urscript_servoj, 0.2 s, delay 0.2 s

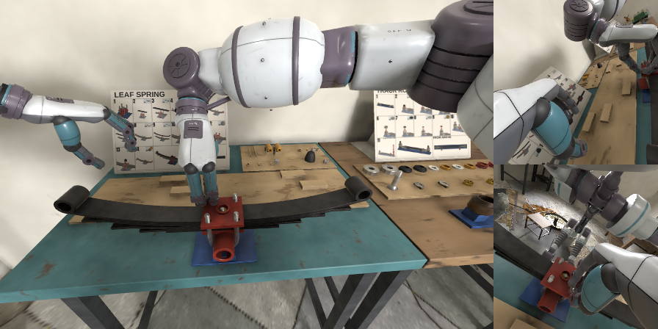R joints 147 18 -103 93 144 -96 -109, 598 56 122, 1 -1 -100, -100 0 -1, 6, tips 20 42 152, 34 71 154, 8 65 153. L joints -23 105 71 110 116 -46 -20, 719 299 169, 17 -20 -96, -63 73 -26, 57, tips 21 -19 153, 30 -97 155, 6 -96 155. Torso joints 270. Base. Head -4 31. Camera 271 -6 392, 85 -6 -52, -7 -100 0
servoj([2.5739, 0.3141, -1.7968, 1.6197, 2.5108, -1.6755, -1.8987]) # right
rq_move(243) # right
set_thumb([0.020, 0.042, 0.152]) # right
set_index([0.034, 0.071, 0.154]) # right
set_middle([0.008, 0.065, 0.153]) # right
servoj([-0.4035, 1.8402, 1.2309, 1.9273, 2.0299, -0.8058, -0.3445]) # left
rq_move(133) # left
set_thumb([0.021, -0.019, 0.153]) # left
set_index([0.030, -0.097, 0.155]) # left
set_middle([0.006, -0.096, 0.155]) # left
set_torso([0.270])
set_base([0.000, 0.000, 0.0000])
set_head([-0.0695, 0.5418])

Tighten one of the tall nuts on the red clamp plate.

servoj([2.5428, 0.5055, -1.7540, 1.7706, 2.4629, -1.2623, -1.2668]) # right
rq_move(255) # right
set_thumb([0.026, 0.069, 0.142]) # right
set_index([0.030, 0.056, 0.148]) # right
set_middle([0.008, 0.056, 0.149]) # right
servoj([-0.4075, 1.8384, 1.2283, 1.9294, 2.0283, -0.8023, -0.3464]) # left
rq_move(134) # left
set_torso([0.273])
set_base([0.000, 0.000, -0.0002])
